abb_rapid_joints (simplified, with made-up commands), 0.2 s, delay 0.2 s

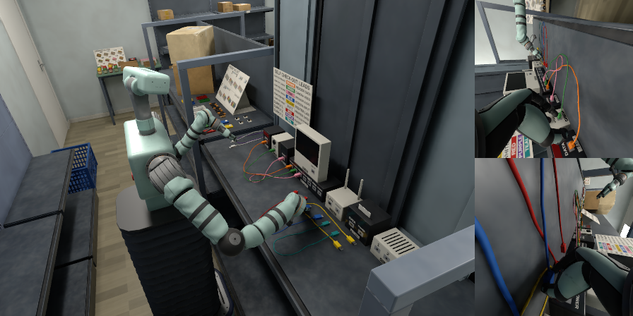R joints 27 50 -24 86 99 -51 -83, 560 -288 12, 71 -3 -71, 4 100 0, 6, tips 13 26 104, 14 53 105, 6 37 57. L joints 12 23 11 130 82 -106 -36, 436 258 117, 67 17 -72, -25 97 0, 14, tips 13 -21 104, 13 -58 105, 5 -37 62. Torso joints 387. Base. Camera -10 -1087 882, 27 80 -53, 93 -36 -7
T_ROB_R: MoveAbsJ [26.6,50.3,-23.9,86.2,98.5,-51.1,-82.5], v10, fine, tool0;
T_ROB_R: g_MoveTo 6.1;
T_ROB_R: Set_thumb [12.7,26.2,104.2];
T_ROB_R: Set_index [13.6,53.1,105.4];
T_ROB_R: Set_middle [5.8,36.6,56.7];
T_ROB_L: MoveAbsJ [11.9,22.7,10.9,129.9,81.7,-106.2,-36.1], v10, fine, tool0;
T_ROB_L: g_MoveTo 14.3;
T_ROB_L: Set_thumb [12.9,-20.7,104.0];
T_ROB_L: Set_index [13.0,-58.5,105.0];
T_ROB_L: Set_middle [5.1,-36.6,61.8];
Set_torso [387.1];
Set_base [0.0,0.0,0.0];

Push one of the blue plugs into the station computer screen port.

T_ROB_R: MoveAbsJ [26.7,50.4,-23.9,86.3,98.5,-51.2,-82.2], v10, fine, tool0;
T_ROB_R: g_MoveTo 0.0;
T_ROB_R: Set_thumb [14.8,42.5,98.4];
T_ROB_R: Set_index [16.0,37.0,99.3];
T_ROB_R: Set_middle [5.8,36.6,53.9];
T_ROB_L: g_MoveTo 14.6;
T_ROB_L: Set_thumb [12.7,-20.7,104.0];
T_ROB_L: Set_index [12.5,-58.9,105.1];
T_ROB_L: Set_middle [4.7,-37.0,61.8];
